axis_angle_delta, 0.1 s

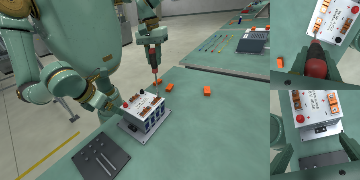R 346 -170 200, 1 50 -86, 100 -1 0, 94. L 401 49 310, 7 0 -100, -99 -15 -7, 29. Base. Camera 680 -335 504, -61 55 -57, 73 66 -15

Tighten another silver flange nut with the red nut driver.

right position: 0.0 0.0 0.0
left position: 0.3 -0.1 -0.1; rotation: 0.12 -0.03 -0.99 3.8; gripper: 2.0
